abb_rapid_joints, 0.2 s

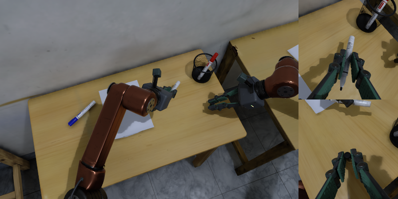R joints 58 60 -25 106 -93 72 -19, 644 -106 62, 28 59 -75, 91 -42 1, 15. L joints 71 46 -31 89 -103 74 -6, 746 36 73, 35 -56 -76, -79 -61 9, 14. Torso joints 155. Camera 352 255 935, 41 -14 -90, -33 -94 -1
T_ROB_R: MoveAbsJ [57.9,60.1,-25.0,106.4,-92.6,71.9,-19.0], vmax, fine, tool0;
T_ROB_R: g_MoveTo 14.9;
T_ROB_L: MoveAbsJ [71.5,46.1,-30.6,88.7,-103.0,74.0,-6.3], vmax, fine, tool0;
T_ROB_L: g_MoveTo 14.0;
Set_torso [154.9];

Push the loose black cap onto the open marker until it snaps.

T_ROB_R: MoveAbsJ [64.6,63.6,-24.4,114.3,-94.1,76.8,-13.3], vmax, fine, tool0;
T_ROB_R: g_MoveTo 0.3;
T_ROB_L: MoveAbsJ [76.5,43.4,-32.3,87.9,-101.4,81.2,8.1], vmax, fine, tool0;
T_ROB_L: g_MoveTo 0.0;
